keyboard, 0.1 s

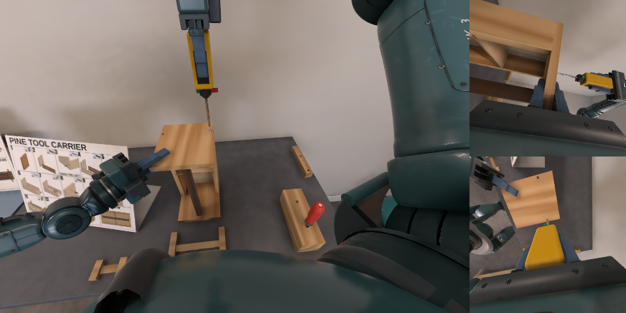R -71 118 399, 0 100 0, -10 0 99, 42. L -178 299 301, 64 0 77, 0 -100 0, 15. Base. Head -26 45. Camera 591, 0 70 71, 100 0 0

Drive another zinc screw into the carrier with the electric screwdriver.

R> x10 L> x15
